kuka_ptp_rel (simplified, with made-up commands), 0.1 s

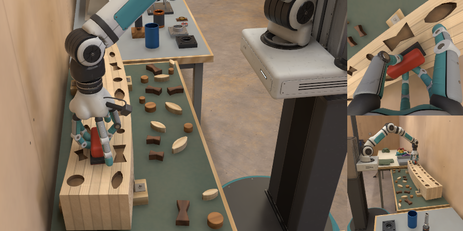R joints -25 46 77 0 57 25, 641 275 184, 0 0 -100, 100 0 0, 30, tips 0 -22 146, 90 -29 145, 14 20 146, -13 20 145, -90 -29 145. Torso joints 695. Base. Camera 581 1144 826, -13 -82 -56, -99 15 0

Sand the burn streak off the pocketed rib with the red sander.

PTP_REL {A1 1.07, A2 -0.88, A3 1.56, A4 0.00, A5 -0.68, A6 -1.07}
GRIP(15.5)
